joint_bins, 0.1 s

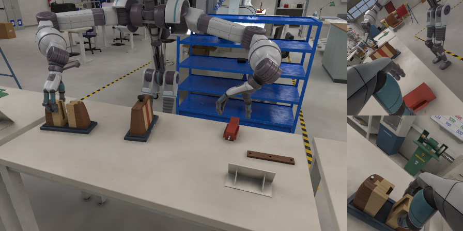R joints 101 48 -102 99 54 -50 56, 777 -182 117, -1 0 -100, 98 19 -1, 47, tips 21 23 153, 29 91 154, 6 91 154. L joints 59 76 -49 71 118 -91 -104, 547 653 123, 0 0 -100, 6 100 0, 106, tips 21 6 153, 30 -121 154, 6 -121 154. Torso joints 530. Base. Camera 1639 748 627, -84 -31 -44, -35 94 1

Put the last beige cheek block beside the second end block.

128 128 128 128 128 128 128 95 127 120 130 128 134 129 128 131 129 125 126 128 126 128 131 125 192 128 125 128 128 131 128 128 131 128 128 128 128 128
